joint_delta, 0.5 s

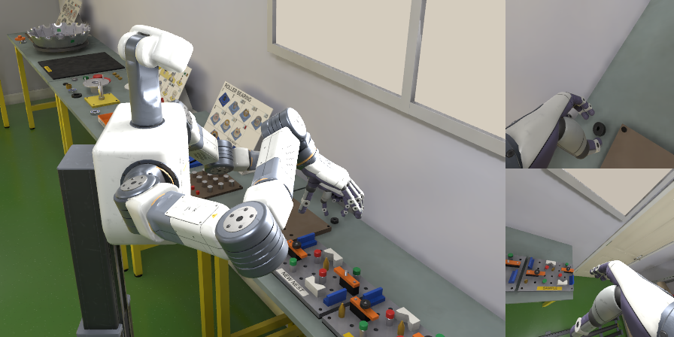R joints 108 50 -81 128 -103 93 -103, 461 -150 454, 0 0 -100, 100 0 0, 96, tips 15 -12 123, 21 106 124, 4 106 125, -13 107 122, -28 104 102. L joints 22 45 -11 54 62 -44 -25, 582 555 27, 2 0 -100, -100 -1 -2, 44, tips 15 -17 124, 24 -76 125, 6 -76 126, -10 -40 66, -22 -39 60. Torso joints 888. Base. Camera 295 -1302 1126, 0 90 -44, 100 0 -1

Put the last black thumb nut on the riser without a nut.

R500500500501500500500500t500500500 L513475498444514527452485t500493500i499503500m500505499r500499500l500499500 B500500500
